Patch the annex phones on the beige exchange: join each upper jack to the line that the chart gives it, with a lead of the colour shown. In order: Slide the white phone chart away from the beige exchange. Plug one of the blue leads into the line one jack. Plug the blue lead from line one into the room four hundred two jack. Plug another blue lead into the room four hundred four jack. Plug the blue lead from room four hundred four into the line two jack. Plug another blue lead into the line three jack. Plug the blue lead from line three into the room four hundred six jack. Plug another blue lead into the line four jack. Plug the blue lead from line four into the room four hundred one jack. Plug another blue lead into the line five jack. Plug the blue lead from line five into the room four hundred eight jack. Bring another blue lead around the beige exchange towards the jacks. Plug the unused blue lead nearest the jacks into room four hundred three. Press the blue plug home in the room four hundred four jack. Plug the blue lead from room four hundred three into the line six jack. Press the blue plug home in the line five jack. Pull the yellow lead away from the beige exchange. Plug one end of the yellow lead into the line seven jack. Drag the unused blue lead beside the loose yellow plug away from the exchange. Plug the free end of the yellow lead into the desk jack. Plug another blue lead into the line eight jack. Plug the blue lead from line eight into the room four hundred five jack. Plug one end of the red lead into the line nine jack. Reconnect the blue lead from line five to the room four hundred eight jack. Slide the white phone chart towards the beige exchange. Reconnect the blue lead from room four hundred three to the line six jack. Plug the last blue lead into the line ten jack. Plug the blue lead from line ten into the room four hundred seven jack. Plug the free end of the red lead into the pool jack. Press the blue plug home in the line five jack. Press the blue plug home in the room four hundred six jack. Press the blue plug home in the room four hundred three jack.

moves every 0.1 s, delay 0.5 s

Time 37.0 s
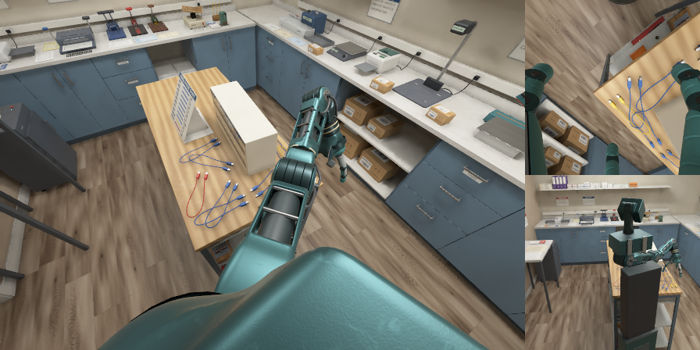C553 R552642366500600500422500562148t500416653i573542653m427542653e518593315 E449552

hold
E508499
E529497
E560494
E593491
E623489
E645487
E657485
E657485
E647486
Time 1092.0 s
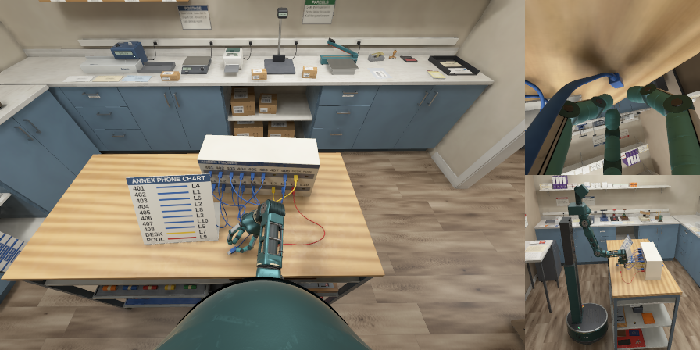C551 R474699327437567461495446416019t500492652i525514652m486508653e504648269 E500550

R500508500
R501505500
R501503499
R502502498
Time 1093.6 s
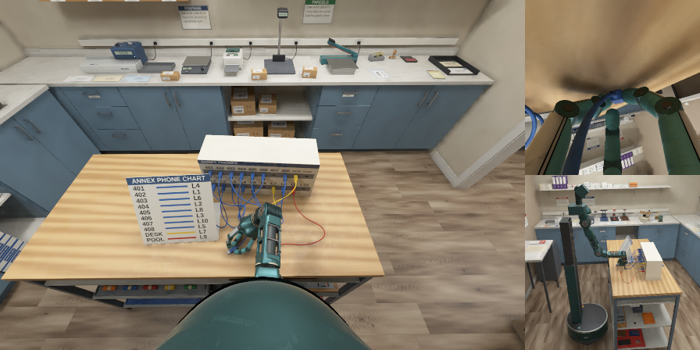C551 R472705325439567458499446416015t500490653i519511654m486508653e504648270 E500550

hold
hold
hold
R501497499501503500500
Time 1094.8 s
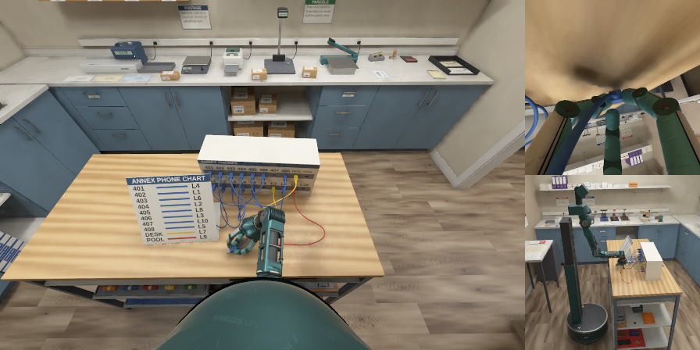C551 R474702324434567467490448415014t500491653i518510655m486508653e504650264 E500550

R507491500499516500500
R507490500499516500500
R506490499500516500500
R506491499500516500500
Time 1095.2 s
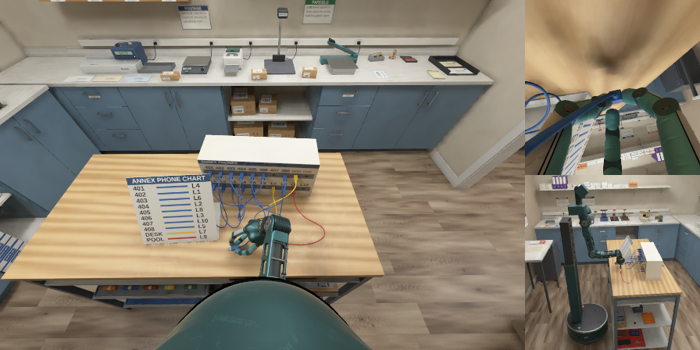C551 R476697324427567484471449419014t500491653i518510655m486508653e504652254 E500550

R506491500500516500500
R506491501500516500500
R505491501500516500500
R505490502500516500500
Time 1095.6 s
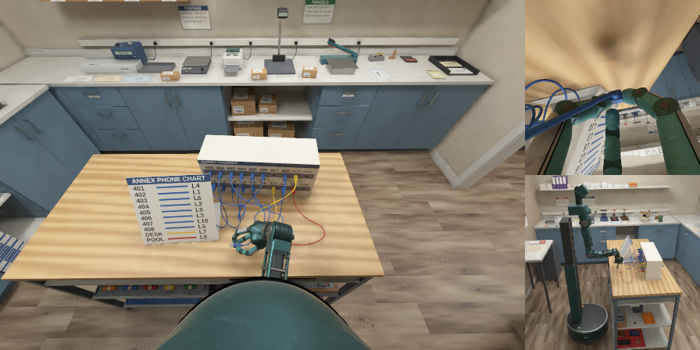C551 R479693324426567501453449428014t500491653i518510655m486508653e503653247 E500550

R506490503500516500500
R507489504500516500500
R507489504500516500500
R507489505500516500500
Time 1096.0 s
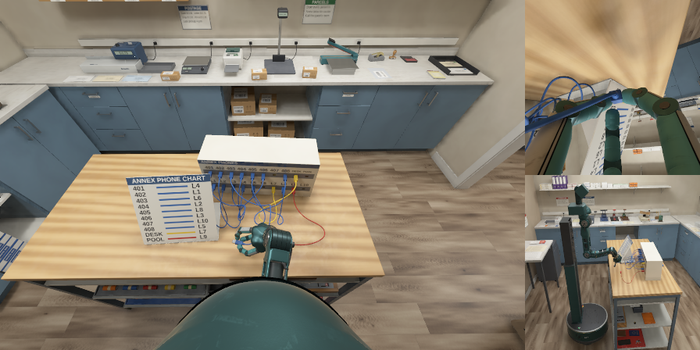C551 R482689325428567518438449441014t500491653i518510655m486508653e502653240 E500550

R506490505500516500500
R506490506500516500500
R506490505500516500500
R507490506500516500500
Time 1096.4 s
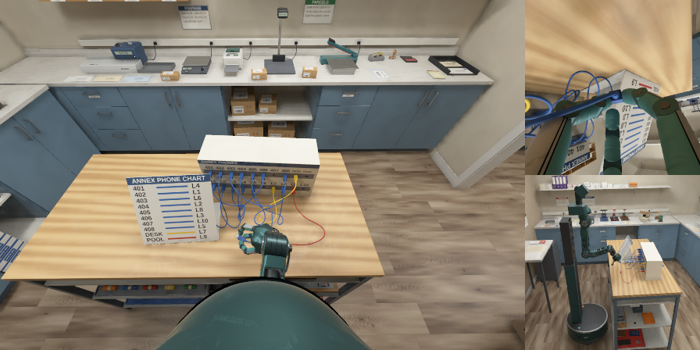C551 R485685327434567535425449457014t500491653i518510655m486508653e502652236 E500550

R507490506500516500500
R508490507500516500500
R508490507500516500500
R507490507500516500500
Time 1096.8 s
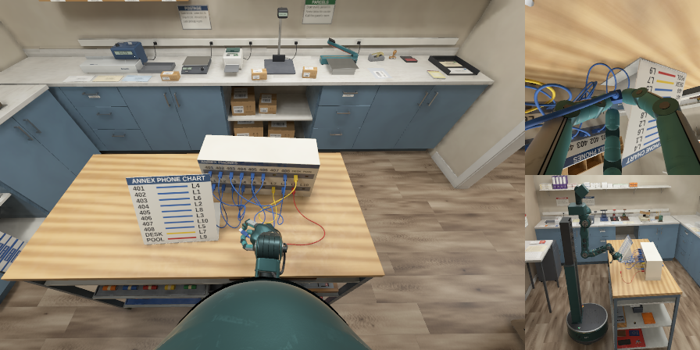C551 R488680329444567549417449475014t500491653i518510655m486508653e502652234 E500550

R506490508500516500500
R507491510500516500500
R507492511500516500500
R507492512500516500500
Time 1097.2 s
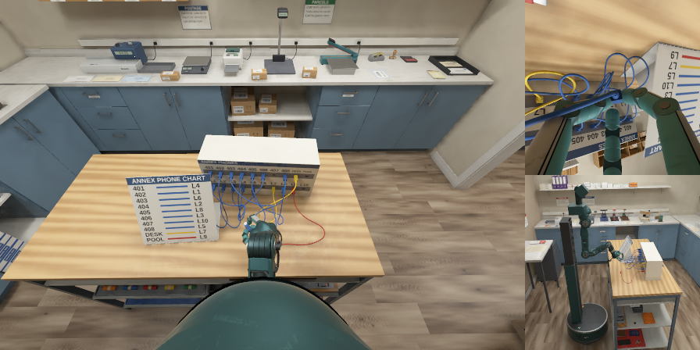C551 R491676332457567561414449495014t500491653i518510655m486508653e503652235 E500550

R507493513500516500500
R509495516500516500500
R511496520500516500500
R513497525499515500500
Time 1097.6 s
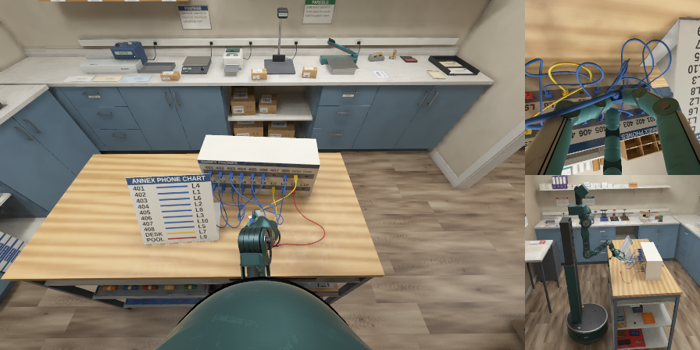C551 R494672336472567569415449515014t500491653i518510655m486508653e503653239 E500550

R513497528499514500500
R510498523500510500500
R506499514500506500500
R503500506500503500500
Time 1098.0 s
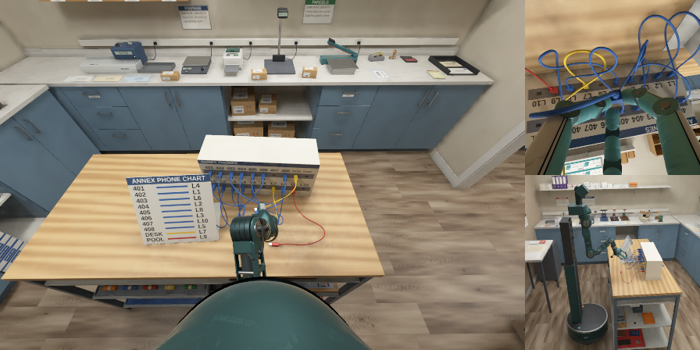C551 R498670342489566574421449534014t500491653i518510655m486508653e502653247 E500550

hold
hold
hold
R501501503
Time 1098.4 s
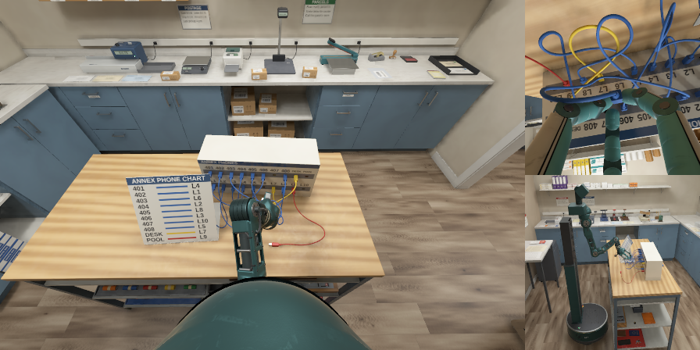C551 R503669352502567574428449547014t500491653i518510655m486508653e499651258 E500550

R502501507
R503502511
R503503514
R502504516
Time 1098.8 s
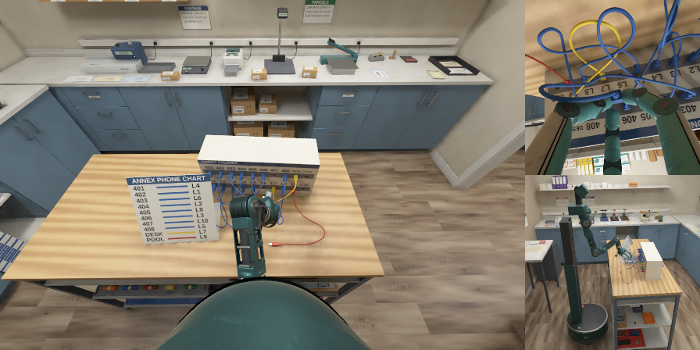C551 R504669353503567574429449549014t500491653i518510655m486508653e499650261 E500550

R502505516
R502507515
R502509513
R501509513
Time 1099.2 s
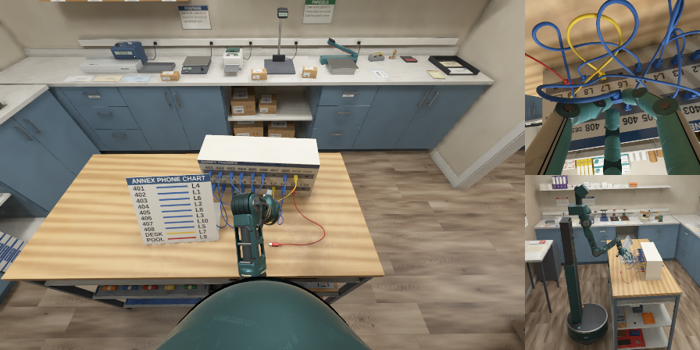C551 R504669357503567574429449548014t500491653i518510655m486508653e499650263 E500550

R501510513
R501512512
R501512511
R500513510
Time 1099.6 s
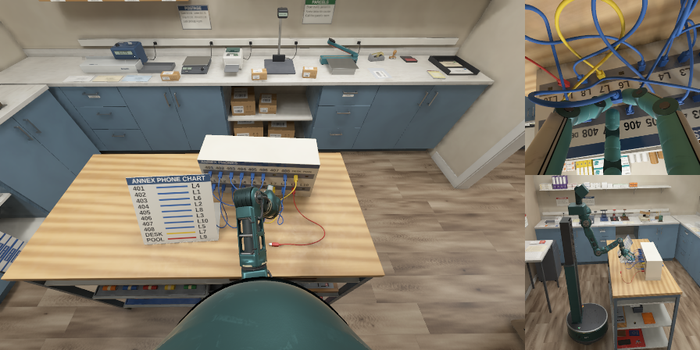C551 R505672363503567574429449549014t500491653i518510655m486508653e499649267 E500550

R500512509
R499510506
R499506504
hold
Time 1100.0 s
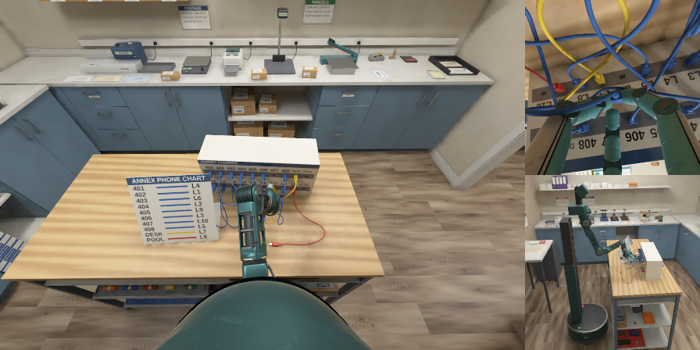C551 R506677368503567574429449548014t500491653i518510655m486508653e499648271 E500550

R500501500
hold
hold
R500501502
